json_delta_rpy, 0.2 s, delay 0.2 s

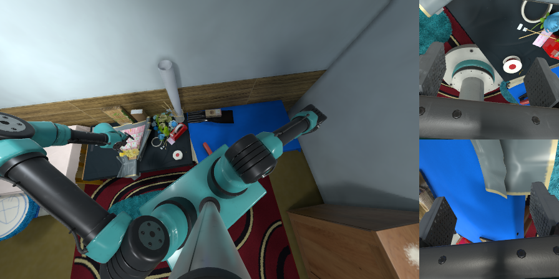R 31 -462 95, 50 -28 -82, -72 40 -57, 88. L 593 215 299, 1 0 -100, 35 -94 1, 94. Camera 14 -34 1165, 29 -22 -93, -61 -79 0

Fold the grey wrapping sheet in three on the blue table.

{"right": {"position": {"x": -16.1, "y": 8.6, "z": -7.1}, "rotation": {"roll": -3.8, "pitch": -7.2, "yaw": 0.2}}, "left": {"position": {"x": 0.0, "y": 0.1, "z": 0.0}}}
